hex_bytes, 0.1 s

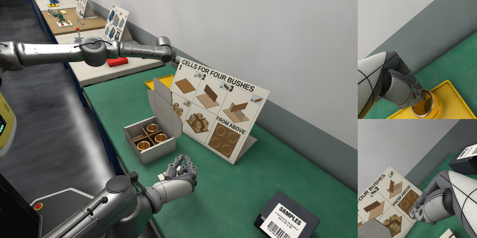R 16 479 396, 12 18 98, 99 0 -12, 0, tips 17 44 135, 18 57 136, 7 47 77, -11 44 68. L 21 572 1101, 0 100 0, -84 0 -54, 0, tips 17 -43 134, 18 -59 135, 6 -47 79, -11 -44 70. Base. Camera 624, 0 63 78, 100 0 0

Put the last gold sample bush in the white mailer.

800800800800800800FFF8008008008008008008008008008008008007FF7F67CB8127FA7F0FF48008008008008008008008008008007FF7EC800800800
